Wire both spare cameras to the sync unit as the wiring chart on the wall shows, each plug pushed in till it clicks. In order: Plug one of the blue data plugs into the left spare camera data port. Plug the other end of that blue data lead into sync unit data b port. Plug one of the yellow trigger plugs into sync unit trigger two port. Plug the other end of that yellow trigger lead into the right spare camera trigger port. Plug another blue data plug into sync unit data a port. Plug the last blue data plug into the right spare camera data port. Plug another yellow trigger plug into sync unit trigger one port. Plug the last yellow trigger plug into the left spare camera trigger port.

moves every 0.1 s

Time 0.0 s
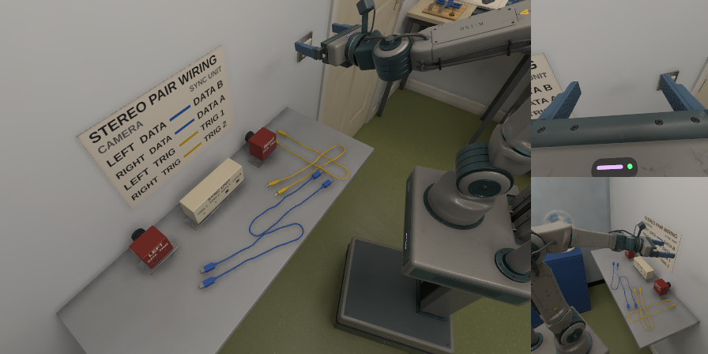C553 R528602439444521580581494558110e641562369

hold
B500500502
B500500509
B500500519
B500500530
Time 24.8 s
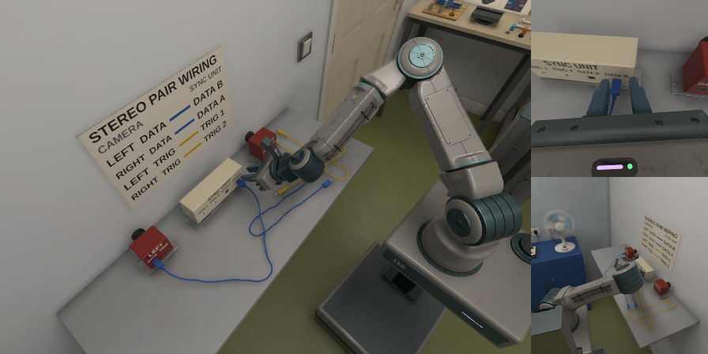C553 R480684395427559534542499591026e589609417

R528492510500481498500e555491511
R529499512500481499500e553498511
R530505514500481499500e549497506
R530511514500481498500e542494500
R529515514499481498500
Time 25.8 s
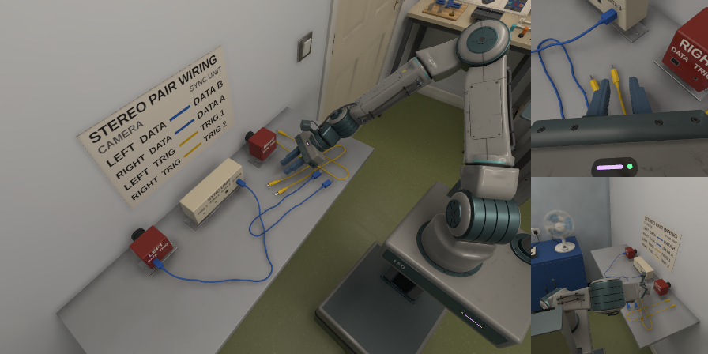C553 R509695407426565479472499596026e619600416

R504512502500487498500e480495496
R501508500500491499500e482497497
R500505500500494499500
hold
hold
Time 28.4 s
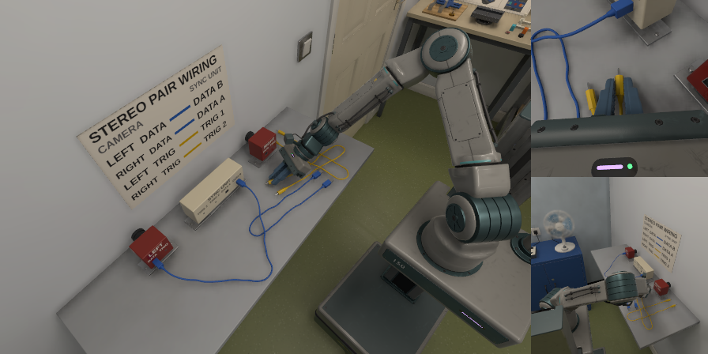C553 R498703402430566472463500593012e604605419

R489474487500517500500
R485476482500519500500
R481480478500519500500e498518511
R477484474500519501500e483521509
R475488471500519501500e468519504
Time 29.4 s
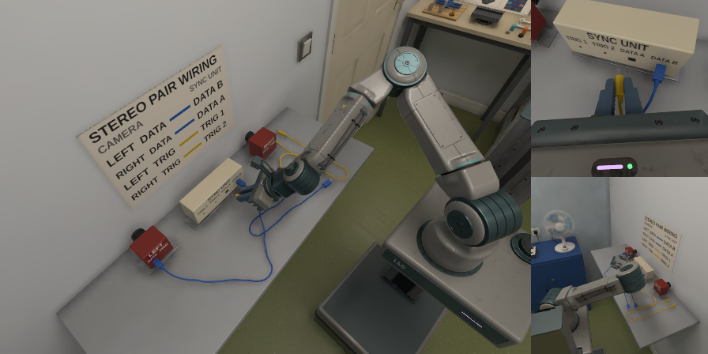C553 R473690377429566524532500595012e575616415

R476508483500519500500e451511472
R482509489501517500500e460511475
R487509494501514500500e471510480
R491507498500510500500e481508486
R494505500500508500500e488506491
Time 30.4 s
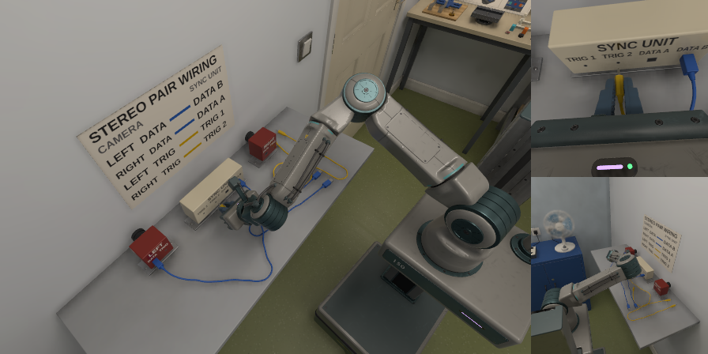C553 R463696372441566547562500578012e554623402

hold
hold
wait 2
R497500502
R495500504
R494500504
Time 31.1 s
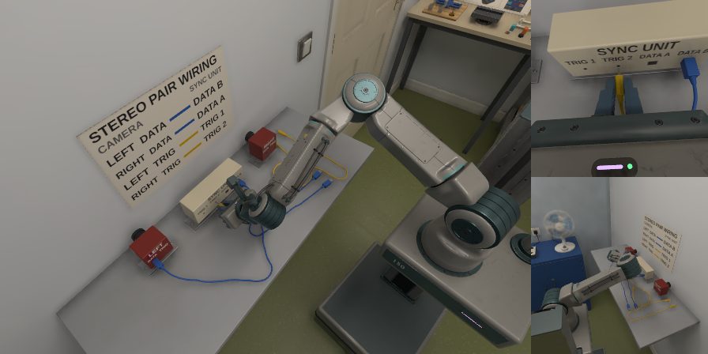C553 R462696373441566547562500578012e553623402

R495500504
R495500504
R495500504
R492499506e499504501
R490499508e499505502
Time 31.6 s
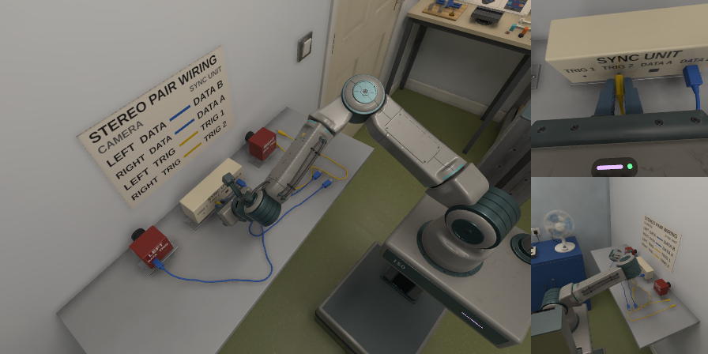C553 R459696375441566547562500578012e553623403

R490499507
R489499508
R491499506
hold
R494499504
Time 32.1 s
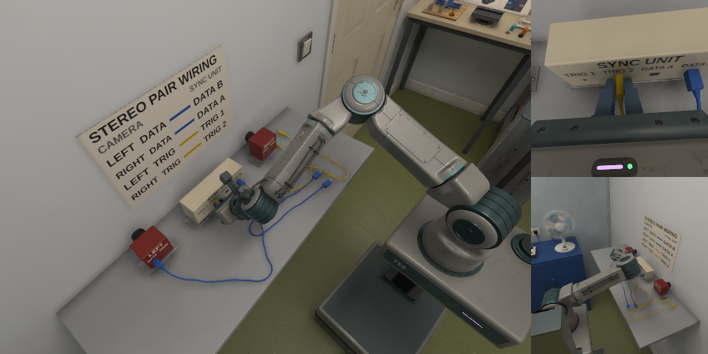C553 R458696376442567546562499578012e553624403

R497499503
R499499501
R501499500
R501499499
hold
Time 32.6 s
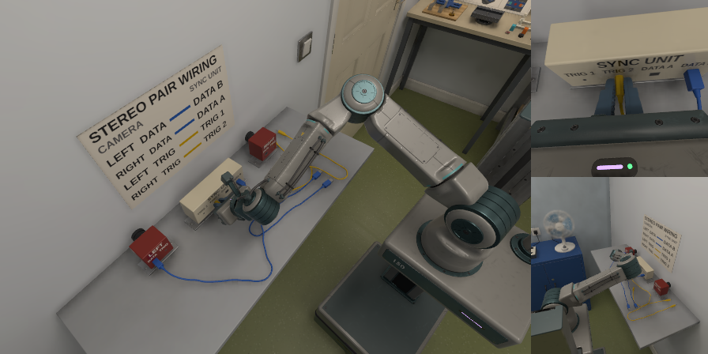C553 R458696376441566547562500578012e553623403

hold
R502499500500500500512
hold
R501499499
hold
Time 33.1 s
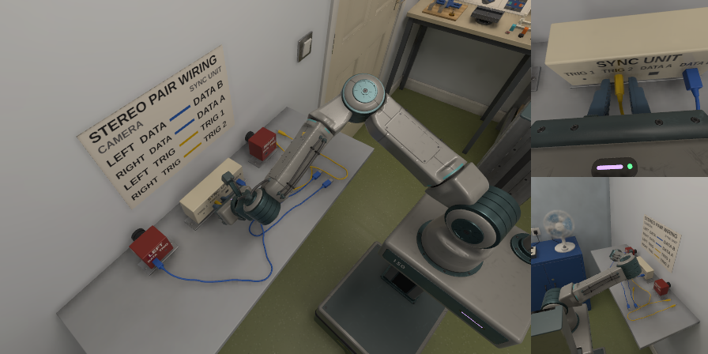C553 R458696375441566547562500578024e553623403

Re499496497
Re499486491
R500500500e499477484
Re499475481
Re500476480
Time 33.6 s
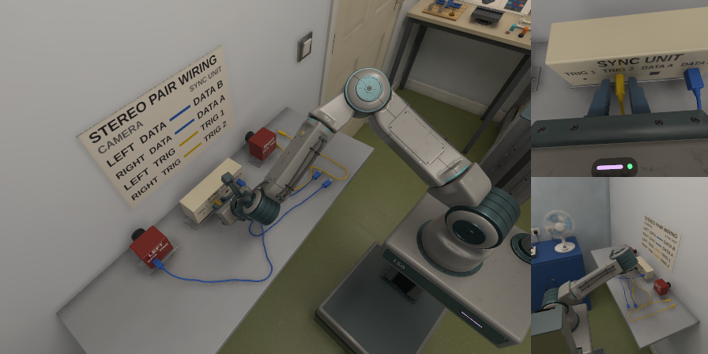C553 R458696375441566547562500578024e553615397

R503492499500497500500e506472483
R507481499500493499500e517470492
R516473501500488499500e530469505
R526471505500484499500e543468513
R534476509500483499500e551469516
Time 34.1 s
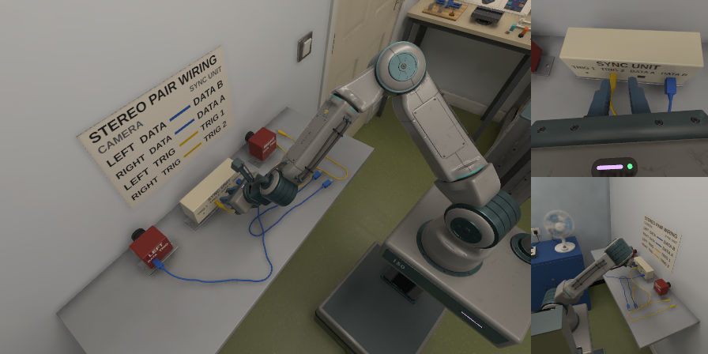C553 R465686376435566537548499588024e565599395

R541485513500482499500e555474517
R544494516500482499500e556480518
R546501519499483498500e555487519
R546508520499484498500e554499525
R545511520500484499500e553506526
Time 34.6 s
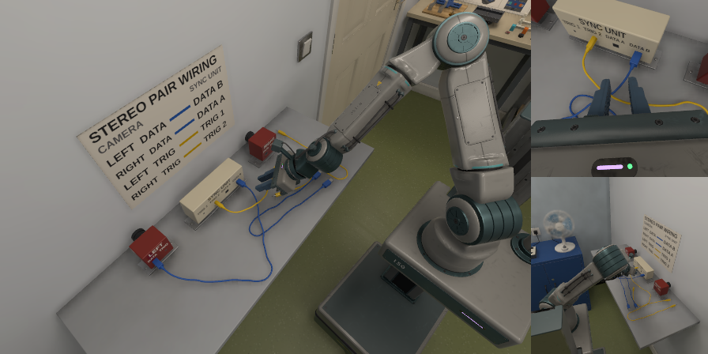C553 R492684385428568512515499599024e595590404

R544515520500484499500
R543518520499483499500
R539520519499483499500
R534521517500483499500
R525520512500483499500
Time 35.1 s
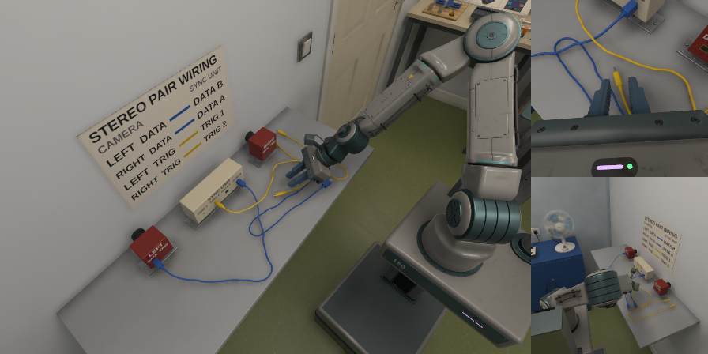C553 R513694394429570489483499599024e619595413

R515517508500485499500
R508513504500488499500
R502508501500492499500e492497497
R500503500500496499500e491495496
Re496497498
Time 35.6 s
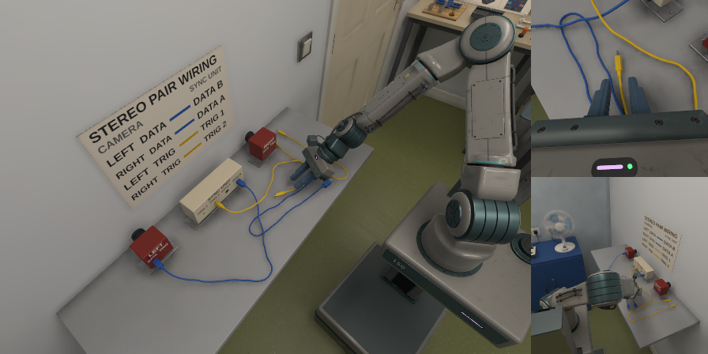C553 R516699395433571477467499595024e619596414

hold
hold
R498501499
R492503497500499500500
R484505495
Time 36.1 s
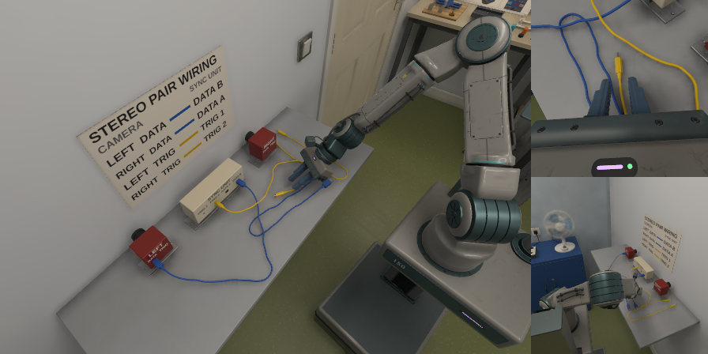C553 R514700395433571477467500594024e617597414

R478508494
R477511494500500500500
R482512495
R489512497
R495509498
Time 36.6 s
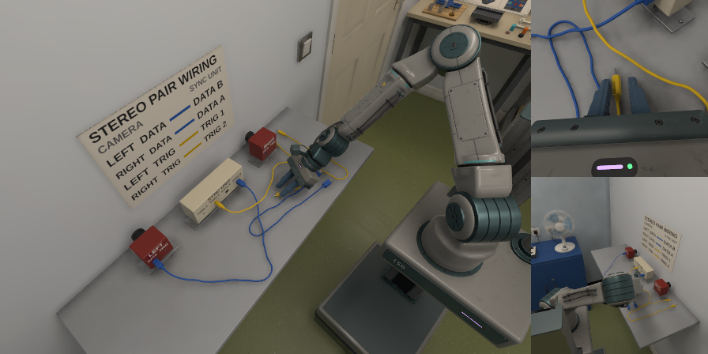C553 R504706392433571476467500594024e607604419

R498506499
hold
R500501500
R500500500500499500476
hold
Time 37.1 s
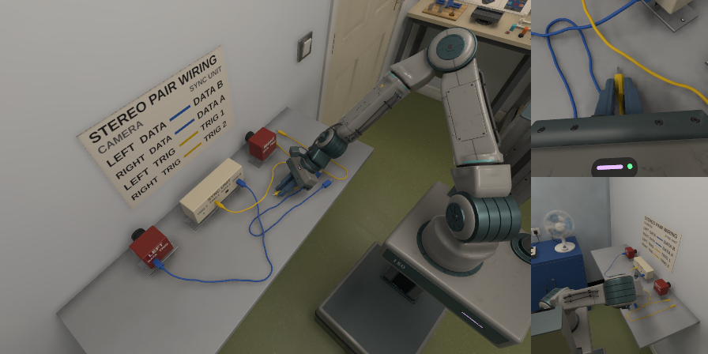C553 R504707392433570476466500594012e606606420

R500500500500500500500
hold
hold
hold
R500495501500504500500
R501489502500508500500
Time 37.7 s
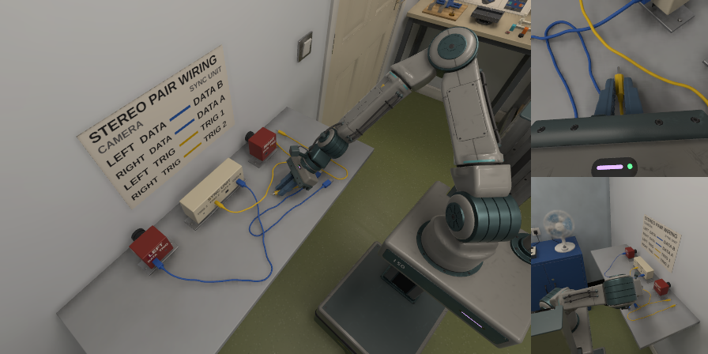C553 R504705393432571479470500595012e607606420

R502484506500512500500
R503482511500516500500
R504483516500517500500
R505486520500517500500
R505489523500518500500
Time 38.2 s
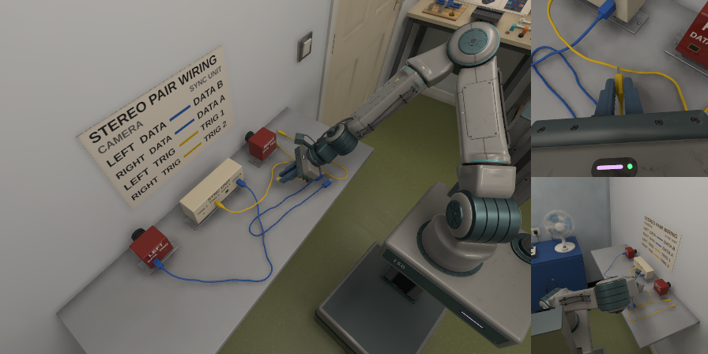C553 R506697400429571500500500600012e615602418

R506492525500518500500
R506494527500517500500
R505496528500517500500
R503498528500518500500
R502499528501518500500
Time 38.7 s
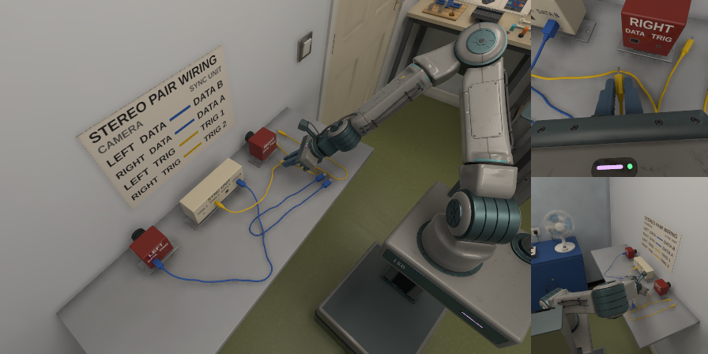C553 R509694414432571521529500596012e620603419

R501500526501517500500e496508505
R499501522500517500500e493509505
R497502518500515500500
R497502513501513500500
R497502508501510500500
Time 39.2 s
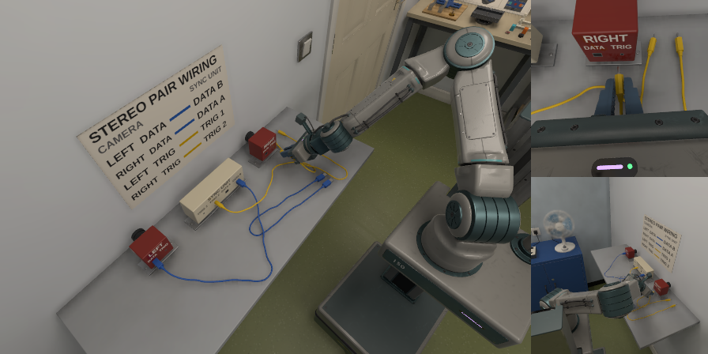C553 R509695425442570541557500582012e615607421

R497501505500507500500
R498501503500505500500
R499500502500503500500
R499500501
hold
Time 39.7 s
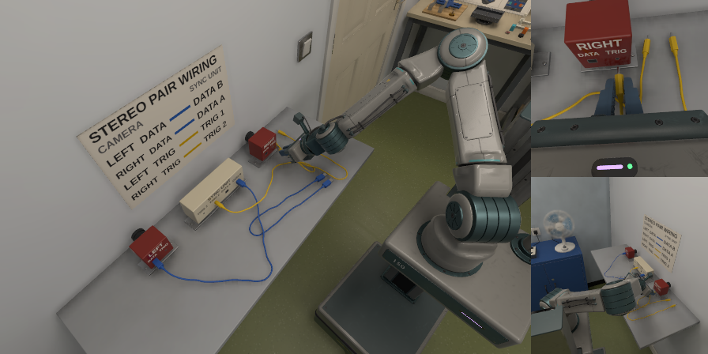C553 R508695427445570545563500578012e612607421

hold
R495500502
R491501505
R492501506
R495500505
